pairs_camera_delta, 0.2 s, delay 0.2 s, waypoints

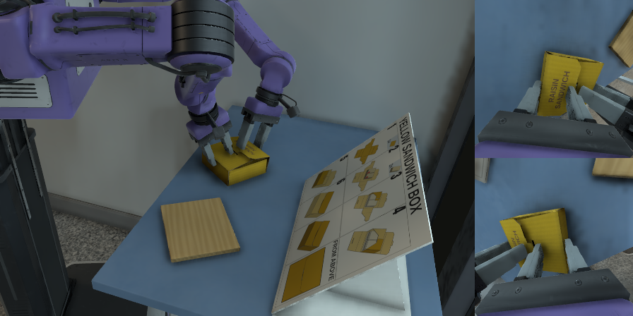R -45 -10 1026, 23 71 67, -79 54 -29, 44. L 33 -37 1070, -33 89 32, -75 -4 -66, 50. Base. Camera 592, 5 -85 -53

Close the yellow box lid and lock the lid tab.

R: position x=+0 y=+0 z=+0 grip=-1 | L: position x=-3 y=+4 z=-1 rotation rx=+0.1 ry=-0.1 rz=+0.2 grip=-1 | base forward=+0 left=+0 turn_left=+0.0
